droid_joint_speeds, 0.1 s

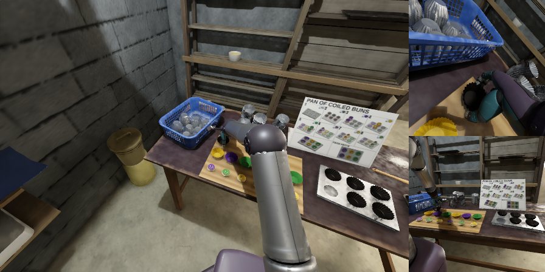R joints -27 60 -1 64 -13 19 19, 692 324 37, 0 0 -100, 94 33 0, 67, tips 15 5 124, 24 88 125, 6 87 125, -10 41 62, -21 40 56. Torso joints 705. Camera 19 185 743, 66 26 -71, 36 -93 0

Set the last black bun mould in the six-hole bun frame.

[0.00, -0.06, 0.01, -0.01, 0.00, 0.07, -0.01, 0.45, 0.000, 0.000, 0.000, 0.000, 0.000, 0.000, 0.000, 0.000, 0.000, 0.000, 0.000, 0.000, 0.000, 0.000, 0.000, 0.000]
